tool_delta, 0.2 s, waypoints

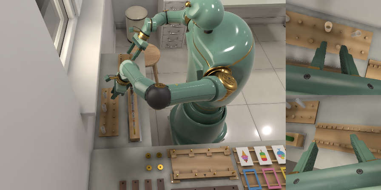R -70 933 969, -54 75 -38, -41 16 90, 66. L -156 939 680, -45 89 -4, -8 1 100, 27. Base. Camera 1809, 0 81 58, 100 0 0

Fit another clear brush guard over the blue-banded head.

R500500500500500500500 L494541528499499500500 B500500500
